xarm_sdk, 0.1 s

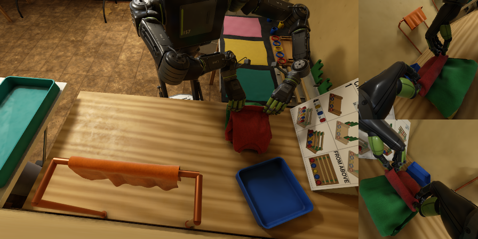R 430 88 115, 25 0 -97, 97 1 25, 0, tips 19 45 122, 24 61 127, 4 56 125, -13 50 122, -28 52 109. L 492 218 117, 21 -35 -91, -46 79 -41, 0, tips 12 -45 121, 20 -60 126, 4 -58 124, -13 -53 122, -28 -56 109. Base. Camera 801 -332 812, -49 18 -86, 34 94 0
right.set_servo_cartesian([430.2, 87.9, 115.5, 165.7, 0.1, 90.5])
right.set_gripper_position(0)
right.move_thumb(19.0, 45.3, 122.3)
right.move_index(23.9, 60.6, 126.9)
right.move_middle(3.6, 56.5, 125.0)
right.move_ring(-12.7, 50.3, 121.8)
right.move_little(-27.7, 52.3, 109.3)
left.set_servo_cartesian([492.4, 217.8, 117.2, -155.9, 0.2, -149.6])
left.set_gripper_position(0)
left.move_thumb(12.5, -44.9, 121.1)
left.move_index(19.6, -59.8, 125.8)
left.move_middle(4.0, -58.3, 124.0)
left.move_ring(-12.6, -53.1, 121.7)
left.move_little(-27.9, -55.6, 109.5)
base.move(0.0, 0.0, 0.0)

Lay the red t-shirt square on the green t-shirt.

right.set_servo_cartesian([418.4, 93.7, 105.3, 165.8, 0.1, 90.5])
right.move_thumb(19.0, 69.2, 109.3)
right.move_index(20.0, 39.0, 118.4)
right.move_middle(4.3, 48.2, 121.1)
right.move_little(-27.6, 52.3, 109.3)
left.set_servo_cartesian([480.4, 224.6, 106.7, -156.0, 0.0, -149.7])
left.move_thumb(18.9, -65.0, 110.9)
left.move_index(19.6, -40.6, 118.1)
left.move_middle(4.4, -52.0, 121.2)
base.move(0.1, 0.0, 0.0)
